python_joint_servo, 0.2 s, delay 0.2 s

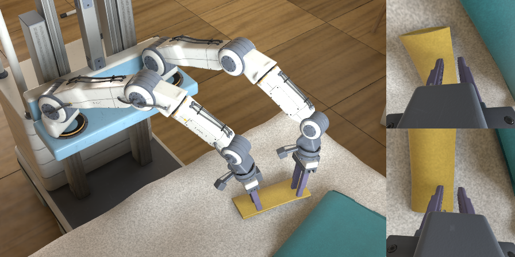R joints -31 61 63 10 43 -49, 802 160 56, 15 22 -96, 95 -30 7, 24. L joints 15 61 61 11 60 51, 837 292 56, 2 -17 -99, 95 -30 7, 24. Torso joints 452. Camera 1542 -550 1322, -61 41 -68, 58 81 -4
right.servo_j([-0.538, 1.060, 1.096, 0.174, 0.749, -0.849])
right.gripper.move(0.024)
left.servo_j([0.264, 1.066, 1.060, 0.198, 1.046, 0.894])
left.gripper.move(0.024)
torso.move(0.452)

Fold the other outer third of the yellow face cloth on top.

right.servo_j([-0.527, 1.024, 1.057, 0.197, 0.845, -0.855])
right.gripper.move(0.039)
left.servo_j([0.257, 1.044, 0.997, 0.170, 1.157, 0.932])
left.gripper.move(0.039)
